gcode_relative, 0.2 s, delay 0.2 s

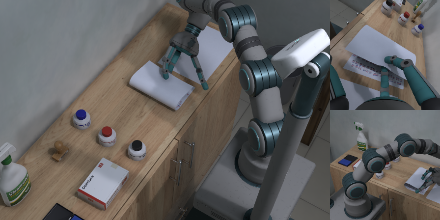R 498 -201 849, 1 82 -57, 100 -2 0, 94, tips 0 -150 148, 8 4 178, -10 5 179. Camera -168 1001 2431, 30 -53 -79, -85 -53 4

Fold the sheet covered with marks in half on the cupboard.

G91 G1 X1.0 Y-0.8 Z-7.1 A-10.3 B-0.2 C0.0 S90.8
M100 (thumb) 0.0 -1.4 -1.4
